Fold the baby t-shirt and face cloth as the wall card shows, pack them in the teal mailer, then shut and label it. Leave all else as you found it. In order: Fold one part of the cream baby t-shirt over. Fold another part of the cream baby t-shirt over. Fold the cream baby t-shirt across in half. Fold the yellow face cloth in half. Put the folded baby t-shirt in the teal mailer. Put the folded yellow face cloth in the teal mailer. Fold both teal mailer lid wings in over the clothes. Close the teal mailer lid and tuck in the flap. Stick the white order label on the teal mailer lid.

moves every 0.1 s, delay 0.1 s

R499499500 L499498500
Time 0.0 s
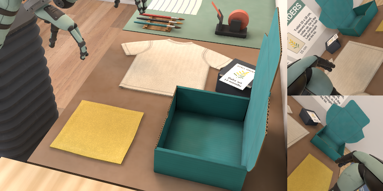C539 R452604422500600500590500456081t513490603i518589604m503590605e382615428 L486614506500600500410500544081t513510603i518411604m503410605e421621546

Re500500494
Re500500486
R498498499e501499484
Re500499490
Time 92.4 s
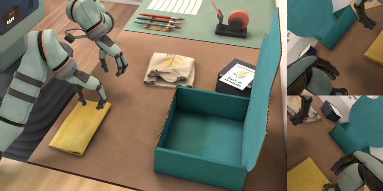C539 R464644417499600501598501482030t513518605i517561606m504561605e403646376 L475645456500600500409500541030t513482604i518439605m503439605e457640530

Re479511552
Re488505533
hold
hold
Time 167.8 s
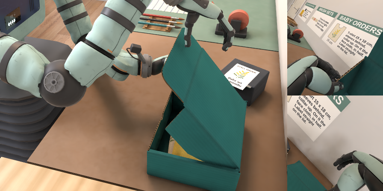C539 R533588401512599496596488474066t513500605i518579605m503579605e460594372 L532623425579508440439500421000t513468604i518455605m503455606e450643493

R491504503
R492504503
R492505503
R492507503500500499500t499498499
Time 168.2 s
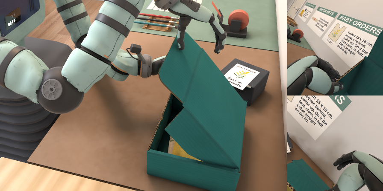C539 R529590402513599496595487473065t513502605i518579605m503579605e459597372 L532623425579509440439500421000t513468604i518455605m503455606e450643493

R492508503
R492509502t499497499
R493511502
R495512502499500499500 Lt502492498i500502499
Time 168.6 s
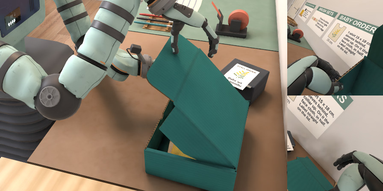C539 R526593403514599497595486473065t513501604i518579605m503579605e457600371 L532623425579509440439500421000t512468604i518456605m503456605e450643493

R496512502t499498500
R496512502
R497513502 Lt504491498
R499512501499500498500
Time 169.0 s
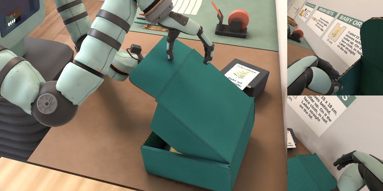C539 R525598403514599496595485473068t513498604i518579605m503579605e455604370 L532623425579509439439500421000t511469605i518457604m503457605e450643493

R500512500
R501512500t500502500
R501510500
R501509500t500503501 Lt505491497
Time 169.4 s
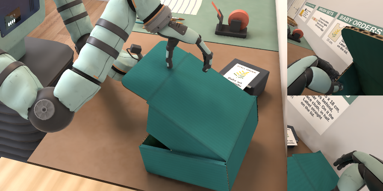C539 R525603403515599496595484473069t512497604i518579605m503579605e453607369 L532623425579509439439500421000t511469605i518456604m503457605e450643493

R502508500500500498500t500503501
R502506500
R501505500t501504500
R500503501499500499500
